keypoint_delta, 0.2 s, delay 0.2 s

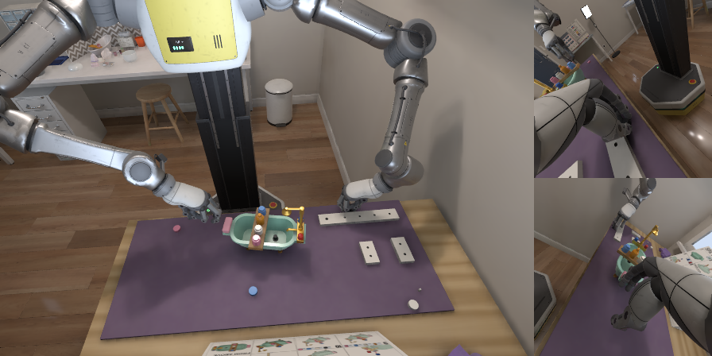R -228 659 488, 0 100 1, 99 0 -14, 57, tips 13 14 134, 26 87 136, 7 87 135, -11 44 71. L 244 755 576, -3 100 1, 99 3 -11, 7, tips 16 -37 135, 26 -60 135, 6 -60 136, -11 -44 66. Base. Camera 780, -4 72 69, 100 5 0

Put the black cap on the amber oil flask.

R500500500t500500500i500500500r500500499 L499476499492500501506500499t500489497i499505498m500506497r500499495 B500500500
